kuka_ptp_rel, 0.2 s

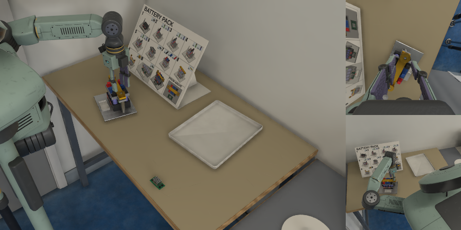R joints -70 109 79 116 67 91 -134, 638 54 139, 0 0 -100, -100 8 0, 38. Torso joints 619. Base. Camera -98 -732 925, 60 44 -67, 59 -81 0

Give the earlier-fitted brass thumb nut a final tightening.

PTP_REL {A1 -0.11, A2 2.15, A3 0.96, A4 0.76, A5 -1.35, A6 -2.13, A7 -15.13}
